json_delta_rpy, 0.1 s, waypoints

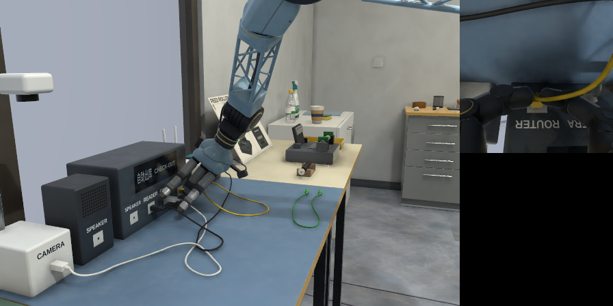R 829 -381 37, 54 -10 -83, 25 97 5, 6, tips 0 -15 157, 30 124 157, 0 14 160, -30 121 160. Camera 603 678 382, 11 -97 -21, -99 -11 -1

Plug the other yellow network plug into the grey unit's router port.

{"arm": {"position": {"x": -2.0, "y": 1.9, "z": 0.0}, "rotation": {"roll": 0.1, "pitch": -0.1, "yaw": 0.2}, "grip": 0.07, "thumb": {"thumb_x": 0.0, "thumb_y": -3.5, "thumb_z": 4.0}, "index": {"index_x": 0.0, "index_y": 0.3, "index_z": -0.4}, "middle": {"middle_x": 0.0, "middle_y": 1.1, "middle_z": 1.9}, "ring": {"ring_x": 0.0, "ring_y": 4.3, "ring_z": -4.2}}}
